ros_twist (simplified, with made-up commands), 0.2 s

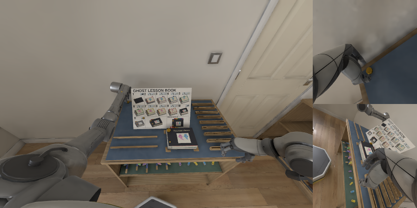R 443 -255 938, 0 0 -100, 29 96 0, 41, tips 14 22 134, 26 79 135, 7 79 135, -11 44 71. L 771 517 845, 0 0 -100, -96 -29 0, 25, tips 14 -22 134, 16 -79 136, 7 -47 80, -11 -44 71. Base. Head 18 41. Camera 135 26 1464, 71 23 -66, 31 -95 0

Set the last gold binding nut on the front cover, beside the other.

right_twist: {linear: {x: 0.000, y: 0.000, z: 0.000}, angular: {x: 0.00, y: 0.00, z: 0.00}}
right_gripper: {position: 0.040}
right_thumb: {thumb_x: 0.000, thumb_y: 0.000, thumb_z: 0.000}
right_index: {index_x: 0.000, index_y: 0.000, index_z: 0.000}
right_middle: {middle_x: 0.000, middle_y: 0.000, middle_z: 0.000}
right_ring: {ring_x: 0.000, ring_y: 0.000, ring_z: 0.000}
left_twist: {linear: {x: 0.000, y: 0.003, z: -0.023}, angular: {x: 0.00, y: 0.00, z: 0.00}}
left_gripper: {position: 0.025}
left_thumb: {thumb_x: 0.000, thumb_y: 0.000, thumb_z: 0.000}
left_index: {index_x: 0.000, index_y: 0.000, index_z: 0.000}
left_middle: {middle_x: 0.000, middle_y: 0.000, middle_z: 0.000}
left_ring: {ring_x: 0.000, ring_y: 0.000, ring_z: 0.000}
cmd_vel: {linear: {x: 0.000, y: 0.000}, angular: {z: 0.00}}
head: {pan: 0.00, tilt: 0.00}
